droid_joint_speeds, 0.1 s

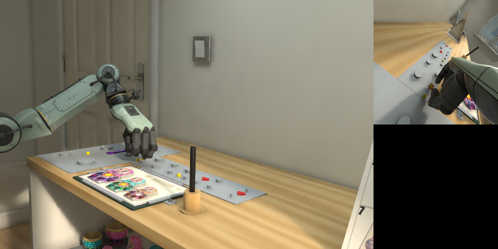R joints 29 30 90 -37 -106 60, 549 -394 820, 0 0 -100, -25 -97 0, 8, tips 22 37 129, 24 76 131, 8 53 89, -13 48 80. Torso joints 525. Camera -414 -1090 1140, 86 48 -18, 49 -87 3

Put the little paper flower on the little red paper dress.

[0.01, -0.01, -0.05, 0.01, 0.05, 0.02, 0.93, 0.000, 0.000, 0.000, 0.000, 0.000, 0.000, 0.000, 0.000, 0.000, 0.000, 0.000, 0.000, 0.000]
